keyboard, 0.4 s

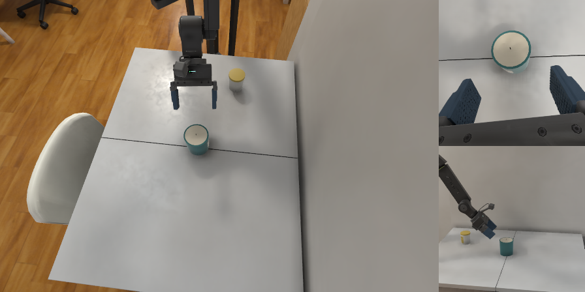R -64 483 337, 2 71 -71, -100 0 -2, 94. Camera 1357, 1 92 40, 100 -1 0

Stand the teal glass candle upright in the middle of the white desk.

esc
